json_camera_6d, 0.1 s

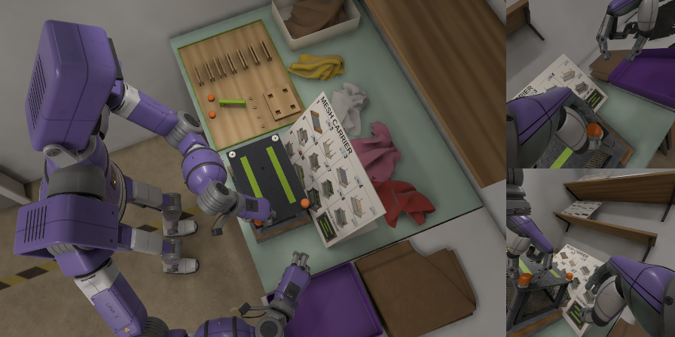R 110 264 1155, 14 -21 97, 52 -81 -26, 34, tips 15 23 124, 24 71 125, 6 71 125, -10 40 66. L 16 154 1244, 5 35 94, -100 4 4, 23, tips 15 -28 125, 25 -66 126, 7 -65 125, -10 -43 56. Base. Camera 1414, -5 -35 -94
{"right": {"position": [0.110, 0.264, 1.155], "rotation": [-0.841, -0.541, 0.005, 0.521, -0.813, -0.258], "gripper": 0.034, "thumb": [0.015, 0.023, 0.124], "index": [0.024, 0.071, 0.125], "middle": [0.006, 0.071, 0.125], "ring": [-0.010, 0.040, 0.066]}, "left": {"position": [0.016, 0.154, 1.244], "rotation": [0.023, 0.937, -0.348, -0.998, 0.040, 0.042], "gripper": 0.023, "thumb": [0.015, -0.028, 0.125], "index": [0.025, -0.066, 0.126], "middle": [0.007, -0.065, 0.125], "ring": [-0.010, -0.043, 0.056]}, "base": [0.000, 0.000, 0.000]}

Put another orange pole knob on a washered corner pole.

{"right": {"position": [0.110, 0.264, 1.155], "rotation": [-0.841, -0.541, 0.004, 0.522, -0.813, -0.257], "gripper": 0.034, "thumb": [0.015, 0.022, 0.124], "index": [0.024, 0.071, 0.125], "middle": [0.006, 0.071, 0.125], "ring": [-0.010, 0.040, 0.066]}, "left": {"position": [0.014, 0.143, 1.226], "rotation": [0.023, 0.937, -0.349, -0.998, 0.040, 0.042], "gripper": 0.034, "thumb": [0.015, -0.022, 0.125], "index": [0.024, -0.072, 0.126], "middle": [0.007, -0.072, 0.125], "ring": [-0.010, -0.042, 0.060]}, "base": [0.000, 0.000, 0.000]}
